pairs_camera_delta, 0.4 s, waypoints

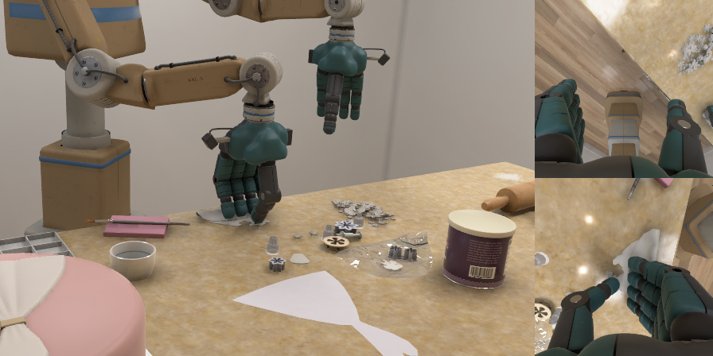R -30 57 1252, -7 94 32, -53 -31 79, 14, tips 0 -22 180, 43 18 184, 14 18 184, -14 18 184, -43 18 184. L 162 -150 1527, -6 95 30, -21 28 -94, 156, tips 0 97 180, 43 -93 183, 14 -93 183, -14 -93 183, -43 -93 183. Camera 456, 6 -95 -30

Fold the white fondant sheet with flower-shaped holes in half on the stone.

R: position x=-1 y=+2 z=+1 rotation rx=-0.2 ry=+0.2 rz=+0.1 grip=-8 thumb thumb_x=+0 thumb_y=+5 thumb_z=-2 index index_x=+0 index_y=-2 index_z=+0 middle middle_x=+0 middle_y=-2 middle_z=+0 ring ring_x=+0 ring_y=-2 ring_z=+0 little little_x=+0 little_y=-2 little_z=+0 | L: position x=+0 y=+0 z=+0 rotation rx=-0.1 ry=+0.1 rz=-0.1
